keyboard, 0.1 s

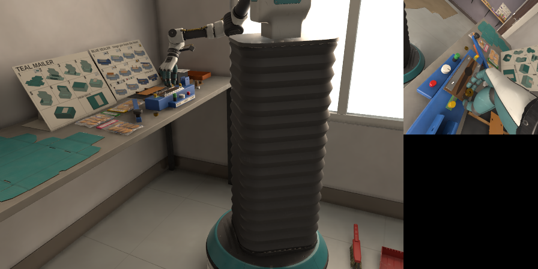R -176 414 1705, 1 100 2, -48 2 -88, 30, tips 15 25 124, 23 70 125, 6 69 125, -10 40 60, -22 39 55. Base. Camera 1277, -2 38 92, 100 5 0

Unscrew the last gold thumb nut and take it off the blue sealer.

> e8 middle 0 1 0 little 0 0 2
